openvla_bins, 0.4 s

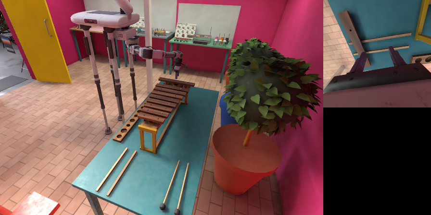R 159 -319 1776, -2 82 57, -29 54 -79, 64. Base. Camera 933, 1 -82 -58

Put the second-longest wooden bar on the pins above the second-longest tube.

134 136 209 127 125 127 149 128 128 128
